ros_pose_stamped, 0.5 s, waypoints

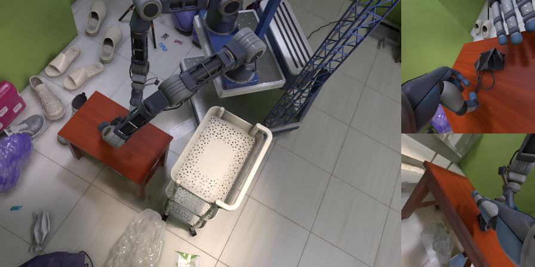R 648 115 365, 4 23 -97, 42 88 23, 25, tips 46 87 62, 22 120 82, 4 129 86, -15 121 82. L 809 214 381, 0 0 -100, -33 94 0, 10, tips 15 -23 90, 15 -55 92, 6 -37 62, -8 -34 55. Camera 794 878 1842, -25 -35 -90, -95 28 16
right_pose: {position: {x: 0.6477, y: 0.1151, z: 0.3647}, orientation: {x: -0.218, y: -0.969, z: -0.119, w: 0.006}}
right_gripper: {position: 0.0250}
right_thumb: {thumb_x: 0.0463, thumb_y: 0.0871, thumb_z: 0.0623}
right_index: {index_x: 0.0225, index_y: 0.1205, index_z: 0.0815}
right_middle: {middle_x: 0.0035, middle_y: 0.1290, middle_z: 0.0856}
right_ring: {ring_x: -0.0148, ring_y: 0.1215, ring_z: 0.0820}
left_pose: {position: {x: 0.8088, y: 0.2141, z: 0.3808}, orientation: {x: 0.169, y: -0.986, z: 0.002, w: 0.001}}
left_gripper: {position: 0.0098}
left_thumb: {thumb_x: 0.0146, thumb_y: -0.0235, thumb_z: 0.0904}
left_index: {index_x: 0.0148, index_y: -0.0551, index_z: 0.0917}
left_middle: {middle_x: 0.0055, middle_y: -0.0367, middle_z: 0.0619}
left_ring: {ring_x: -0.0083, ring_y: -0.0336, ring_z: 0.0554}

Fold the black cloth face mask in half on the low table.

right_gripper: {position: 0.0251}
right_thumb: {thumb_x: 0.0463, thumb_y: 0.0870, thumb_z: 0.0623}
right_index: {index_x: 0.0224, index_y: 0.1205, index_z: 0.0815}
right_middle: {middle_x: 0.0035, middle_y: 0.1285, middle_z: 0.0861}
right_ring: {ring_x: -0.0144, ring_y: 0.1209, ring_z: 0.0826}
left_pose: {position: {x: 0.7889, y: 0.2154, z: 0.3902}, orientation: {x: 0.057, y: -0.998, z: 0.002, w: 0.002}}
left_gripper: {position: 0.0096}
left_thumb: {thumb_x: 0.0147, thumb_y: -0.0237, thumb_z: 0.0909}
left_index: {index_x: 0.0148, index_y: -0.0551, index_z: 0.0916}
left_middle: {middle_x: 0.0055, middle_y: -0.0368, middle_z: 0.0621}
left_ring: {ring_x: -0.0083, ring_y: -0.0336, ring_z: 0.0555}
